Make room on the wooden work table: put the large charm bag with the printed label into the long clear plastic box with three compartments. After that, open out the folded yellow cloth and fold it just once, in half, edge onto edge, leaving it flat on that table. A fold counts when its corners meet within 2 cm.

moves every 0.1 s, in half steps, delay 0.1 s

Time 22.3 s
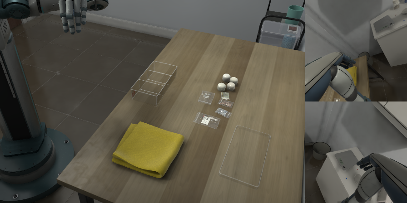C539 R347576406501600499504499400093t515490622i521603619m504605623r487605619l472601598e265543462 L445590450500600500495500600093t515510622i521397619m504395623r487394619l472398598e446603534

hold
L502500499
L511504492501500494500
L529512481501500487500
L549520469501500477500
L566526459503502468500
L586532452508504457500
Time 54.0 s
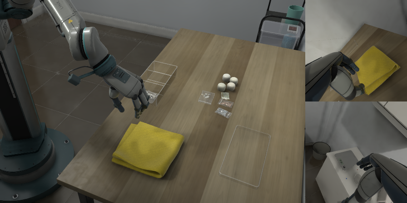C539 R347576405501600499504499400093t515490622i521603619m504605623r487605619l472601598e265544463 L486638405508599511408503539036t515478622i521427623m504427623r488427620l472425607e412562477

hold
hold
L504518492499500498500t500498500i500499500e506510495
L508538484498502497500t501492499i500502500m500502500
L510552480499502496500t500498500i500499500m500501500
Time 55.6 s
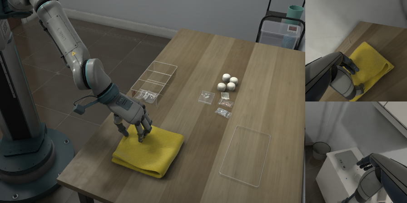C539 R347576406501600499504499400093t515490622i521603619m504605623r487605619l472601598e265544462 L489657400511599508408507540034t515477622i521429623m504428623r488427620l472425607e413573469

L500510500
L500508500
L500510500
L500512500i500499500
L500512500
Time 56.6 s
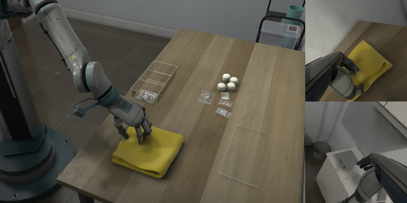C539 R347576406501600499504499400093t515490622i521603619m504605623r487605619l472601598e265544462 L489658400511599508408507540034t515477622i521428623m504427623r488427620l472425607e412574468

hold
Lt500495500i500509499m500505500r500506500l500508500
L500504500i500508499m500506499
Lm500507499r500506500
L500504500t500496500i500506500m500505500r500506500l500506500
L500506500t500496500i500504500m500505500r500506500l500505500
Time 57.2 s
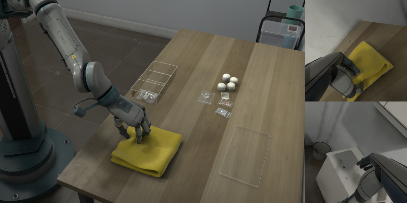C539 R347576406501600499504499400093t515490622i521603619m504605623r487605619l472601598e265544462 L489659400511599508408507540024t515473622i521435623m504434623r488434620l472434608e412574468

Lt500495500i500504500m500505500r500506500
L500504500500500500500t500494500i500506499m500506500r500506500l500504500
Lt500494500i500506499m500506500r500506500
L500506500t500493499m500507499r500506500l500503500
Lt500492499i500505499m500508499r500506500l501503500
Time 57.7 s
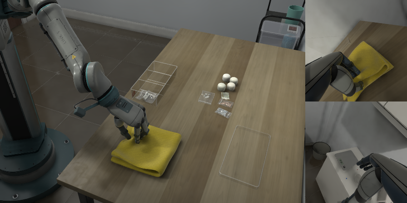C539 R347576406501600499504499400093t515490622i521603619m504605623r487605619l472601598e265544462 L489659400512599508409508540016t515470623i521439622m504438624r488443620l472440608e412574468

Lt500497499i500505499m500508499r500506499l501503500
Lm500507499r500507499l500504500
Li500505499m500508499r500506499l500505499
L498508501m500503499l500505499
Li500505499l500505499
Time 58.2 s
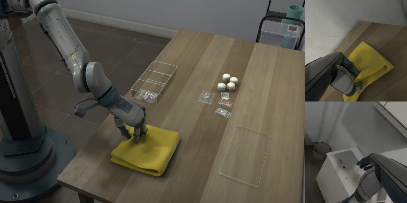C539 R347576406501600499504499400093t515490622i521603619m504605623r487605619l472601598e265544462 L489659400512599508409508540012t514470623i521443622m504444624r487451619l472446607e412574468

L498506501t501490497i500503499m500505498r500500501
Lt503474490i499511496m501510496
Lt506462481i499518493m501514494
Lt507459477i499521491m501515493r500500499
Lt506461477i498521491m501515493r500501499
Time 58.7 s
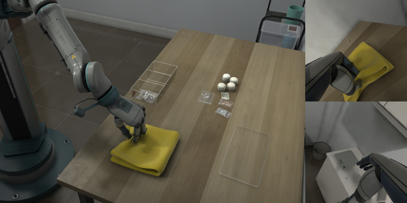C539 R347576406501600499504499400093t515490622i521603619m504605623r487605619l472601598e265544462 L489659400512599508409508540003t516464622i523445621m503447623r487451620l472449606e412574468

Lt506460476i496522490m502516493l500501500
hold
Lm500517492
L498506501500500503500t506459475i498523489
L496500511502500506500m501518491
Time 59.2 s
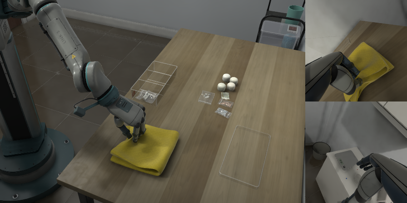C539 R347576406501600499504499400093t515490622i521603619m504605623r487605619l472601598e265544462 L489658400511599508409507540002t515464622i522445621m503447624r487452619l472450606e412574469

L489496526503498508500i498523489
L484496542503498508500
L479496555502500506500
L475496563501500504500
L473498567
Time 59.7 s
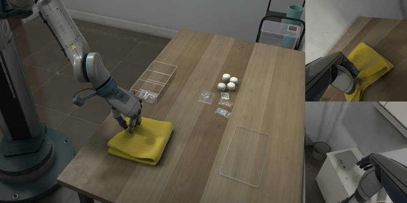C539 R347576406501600499504499400093t515490622i521603619m504605623r487605619l472601598e265544462 L483657412506599510408501540002t515464622i521445621m503448624r487452619l472450606e410564474

L473500565
L475498561501500502500
L480494557
L488484544
L499468523e506476535
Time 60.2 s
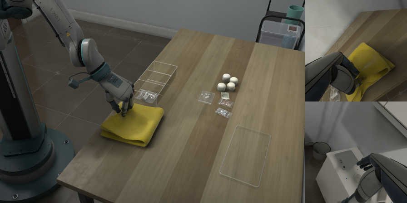C539 R347576406501600499504499400093t515490622i521603619m504605623r487605619l472601598e265544462 L478655428505599510408501540002t515464622i521445621m503448624r487452619l472450606e403554480

L508460507e517482537
L512462499501500502500e516488528
L510470497
hold
L502496499
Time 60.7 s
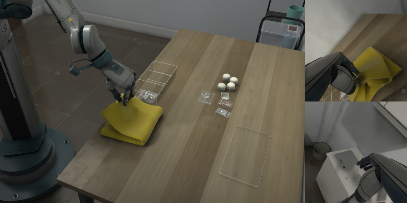C539 R347576406501600499504499400093t515490622i521603619m504605623r487605619l472601598e265544462 L480647428505599510408500540002t515464622i521445621m503448624r487452619l472450606e406550486

hold
hold
L511486494
L526470488502498499500
L540460483499498498500
L549460479496500498500
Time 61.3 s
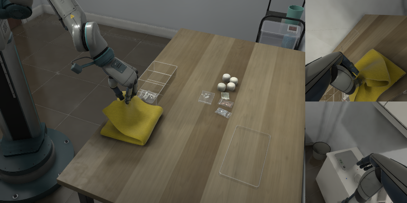C539 R347576406501600499504499400093t515490622i521603619m504605623r487605619l472601598e265544462 L483643427505599511408500539002t515464622i521445621m503448624r487452619l472450606e409551488

L555462477494500495500
L559468476492502493500
L560478473492502493500
L563490474491502492500m503517491
L564504473490502490500
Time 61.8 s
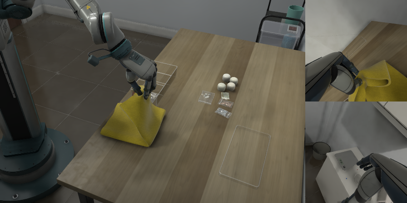C539 R347576406501600499504499400093t515490622i521603619m504605623r487605619l472601598e265544462 L499634420509599505408507539002t515463622i521445621m503448625r487452619l472450606e418558488

L566514471489504488500
L564524473489504486500
L561530475489502486500
L555534474489502486500
L553538474491502484500
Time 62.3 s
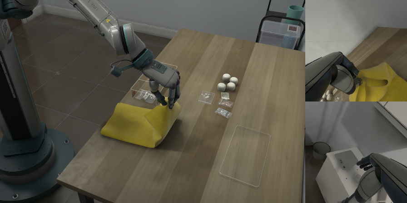C539 R347576406501600499504499400093t515490622i521603619m504605623r487605619l472601598e265544462 L517639413520598496411520541002t515463622i521444621m503447625r487452619l472450606e426573482

L546540478493502488500
L539542482493502490500
L531542485493502490500
L527540485496500491500
L522536489497500492500
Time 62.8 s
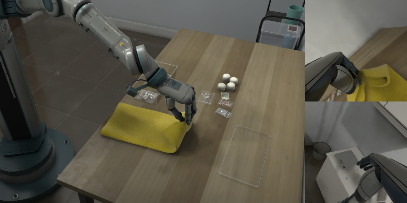C539 R347576406501600499504499400093t515490622i521603619m504605623r487605619l472601598e265544462 L528650408529595491414531540002t515462622i521444621m503447625r487452619l472450606e430591477

L518530491
L510516493498500497500
hold
hold
hold
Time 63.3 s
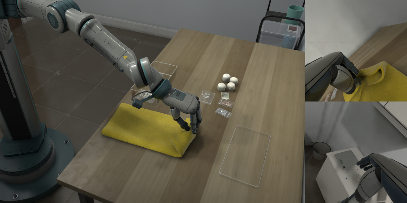C539 R347576406501600499504499400093t515490622i521603619m504605623r487605619l472601598e265544462 L531655406532594489415534540002t515462622i521444621m503447625r487452619l472450606e431598476

hold
Lt506464479i499522490m502516491r500498501l500498500
Lt503483492i500507497m501499498r500493501l498490502
Lt500510500i500488501m500484498r499475502l499476502
Lt500522501i500483501m501480498r499473500l500474501
Lt500524501i500479501m501482498r500478499
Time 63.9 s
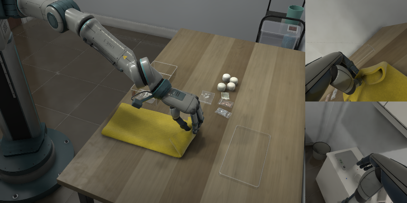C539 R347576406501600499504499400093t515490622i521603619m504605623r487605619l472601598e265544462 L531655406532594489415534540019t515468622i521434622m504434624r486432621l470430608e431598476

Lt500517500i500486500m501487498r501490498l502491499
Lt500505499i500494500m500494499l501496499
Li500500501
L501492502t500498500i500501500
L501476502i500501500
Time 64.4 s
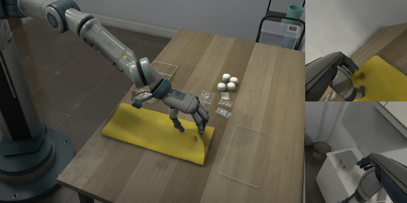C539 R347576406501600499504499400093t515490622i521603619m504605623r487605619l472601598e265544462 L532654406533594489415534540047t515483622i521422623m504422622r487422619l472421607e431597476

L498460501500502500500
L498450501502504499500
L495452504504508499500
L492466506509518498500
L489478508510526497500
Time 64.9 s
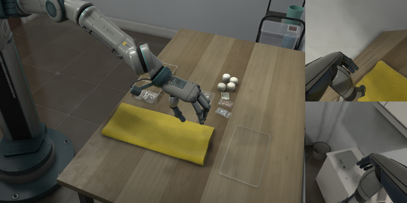C539 R347576406501600499504499400093t515490622i521603619m504605623r487605619l472601598e265544462 L531643407533594490418533547045t515482622i521422623m504422622r487422619l472421607e431588480

L487484509513530498500
L486488511513530498500
L486488511513532498500
L484488509513532498500
L487488509514530495500
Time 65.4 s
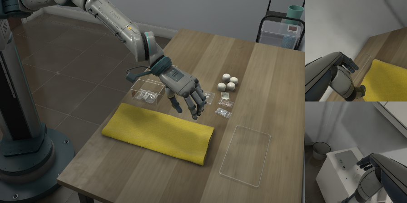C539 R347576406501600499504499400093t515490622i521603619m504605623r487605619l472601598e265544462 L527640410533594493437528572045t515482622i521422623m504422622r487422619l472421607e436582491

L484488509514530495500
L484488509513532498500
L486488511513532498500
L487488512515532497500
L486486511515532497500
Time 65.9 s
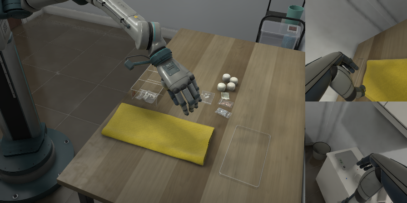C539 R347576406501600499504499400093t515490622i521603619m504605623r487605619l472601598e265544462 L523636412535594495462519590045t515482622i521422623m504422622r487422619l472421607e440583500

L484486509513532498500
L486488511513534498500
L486490511515532497500
L487490509514528495500
L488492507510524497500
